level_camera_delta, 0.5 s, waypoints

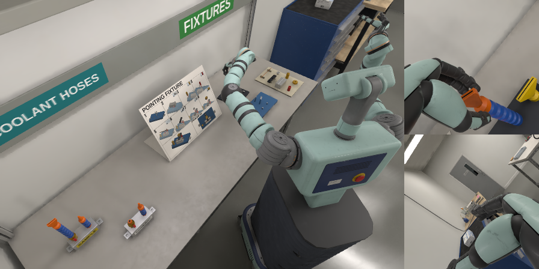R 725 466 1023, -29 -17 94, 95 8 30, 81, tips 13 -10 103, 18 89 104, 3 90 105. L 162 852 1121, 0 100 0, 69 0 -73, 28, tips 12 -20 104, 20 -61 106, 5 -59 105. Base. Camera 982, 0 78 63, 100 0 0

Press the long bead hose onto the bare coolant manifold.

R500500500 L501529499500488500500t500500500i500501500m501499500 B500500500
